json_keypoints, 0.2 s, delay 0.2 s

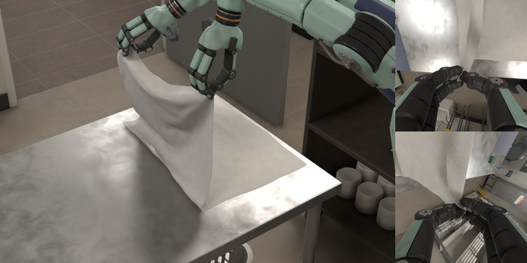R 978 -190 292, 75 24 -62, 38 60 70, 0, tips 0 -9 174, 15 6 173, -15 7 174. L 689 98 351, 21 21 -96, -68 -67 -29, 0, tips 0 8 174, 15 -7 174, -15 -5 173. Camera 483 1478 1191, 14 -81 -57, -99 -17 0
{"right": {"points": [888.2, -219.3, 366.8, 973.9, -196.0, 285.4, 981.6, -183.9, 299.4], "thumb": [0.0, -9.0, 174.2], "index": [15.2, 6.3, 173.1], "middle": [-15.2, 7.4, 173.9]}, "left": {"points": [664.7, 73.2, 465.6, 682.6, 91.2, 347.9, 696.1, 104.7, 353.7], "thumb": [0.0, 8.0, 173.7], "index": [15.2, -7.1, 173.6], "middle": [-15.2, -5.5, 172.8]}}

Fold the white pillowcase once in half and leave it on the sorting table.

{"right": {"points": [914.3, -172.8, 327.4, 1016.2, -148.9, 267.8, 1020.8, -137.5, 283.6], "thumb": [0.0, 0.2, 169.9], "index": [15.2, -1.8, 168.9], "middle": [-15.2, -2.3, 169.1]}, "left": {"points": [691.9, 98.7, 463.6, 710.2, 116.8, 346.0, 723.8, 130.3, 351.9], "thumb": [0.0, -0.5, 170.2], "index": [15.2, 1.6, 169.2], "middle": [-15.2, 1.3, 169.8]}}
